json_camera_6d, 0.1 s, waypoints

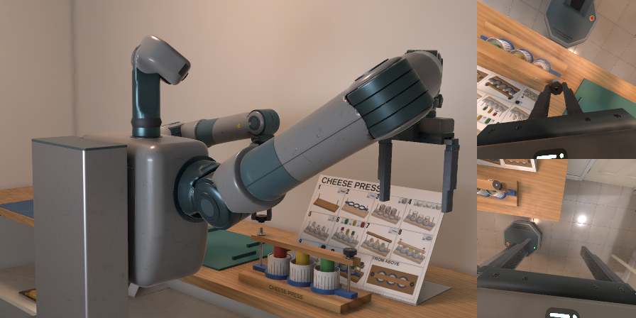R 349 82 1337, -1 99 14, 70 11 -71, 128. L 64 156 1870, -1 99 14, -98 -4 17, 30. Base. Camera 592, 1 -99 -14
{"right": {"position": [0.349, 0.082, 1.337], "rotation": [0.718, -0.087, 0.690, 0.696, 0.109, -0.710], "gripper": 0.128}, "left": {"position": [0.064, 0.156, 1.870], "rotation": [-0.177, 0.131, -0.975, -0.984, -0.036, 0.174], "gripper": 0.030}, "base": [0.000, 0.000, 0.000]}

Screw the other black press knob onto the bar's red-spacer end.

{"right": {"position": [0.349, 0.082, 1.337], "rotation": [0.718, -0.088, 0.690, 0.696, 0.108, -0.710], "gripper": 0.128}, "left": {"position": [0.065, 0.175, 1.874], "rotation": [-0.177, 0.132, -0.975, -0.984, -0.034, 0.174], "gripper": 0.020}, "base": [0.000, 0.000, 0.000]}
